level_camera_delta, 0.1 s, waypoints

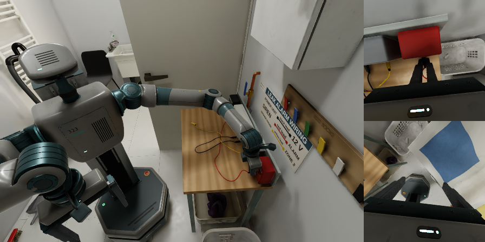R -268 499 171, 0 100 0, -76 0 -65, 128. L 295 794 474, 20 98 0, 2 0 -100, 12. Base. Camera 848, -5 66 75, 100 8 0

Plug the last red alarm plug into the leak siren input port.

R500500500500500500500 L507500500500500500488 B500500500
